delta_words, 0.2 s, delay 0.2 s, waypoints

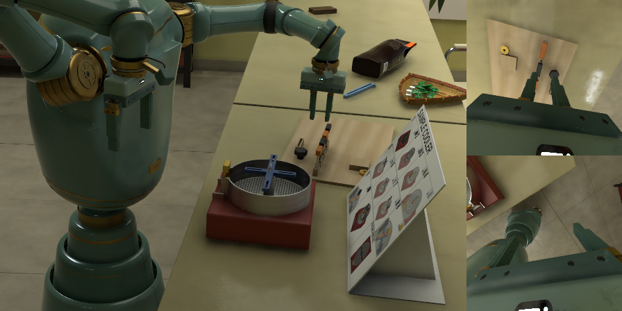R -167 587 1354, 0 100 0, -39 0 -92, 110. L 260 741 1875, 0 100 -1, -97 0 24, 28. Base. Camera 897, 2 42 91, 100 -5 0

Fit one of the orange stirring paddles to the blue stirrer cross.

R right 0 tipaway 0 L right 21 down 20 away 47 tipaway 1 B500500500
